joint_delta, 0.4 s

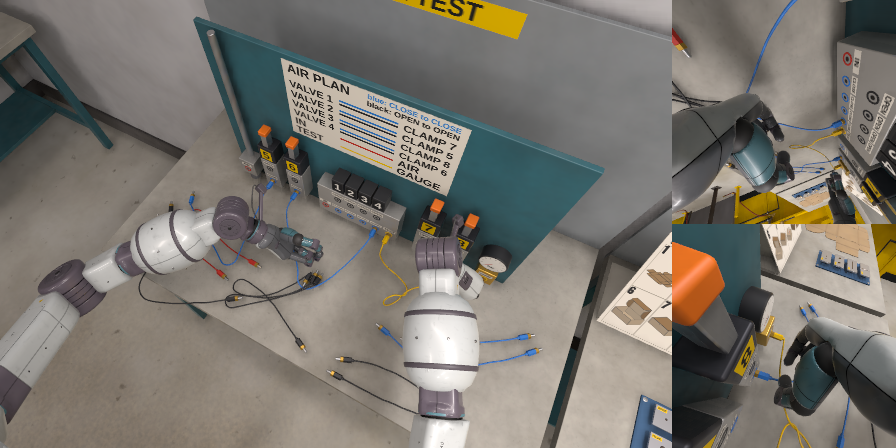R joints 104 40 -63 70 50 -97 122, 939 -383 906, 27 31 -91, -5 -94 -33, 8, tips 24 38 133, 26 79 136, 9 54 93. L joints 86 30 -52 91 86 -63 145, 834 -68 929, 22 -98 -4, 1 -4 100, 9, tips 24 -37 133, 26 -79 135, 9 -54 93. Torso joints 379. Base. Camera 468 -347 1949, 40 25 -88, 49 -87 -3

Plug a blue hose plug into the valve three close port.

R500508498514506497495499t500499500i500500500m500501500 L500503501502501499499501t500500500i500499500m500500500 B500500500
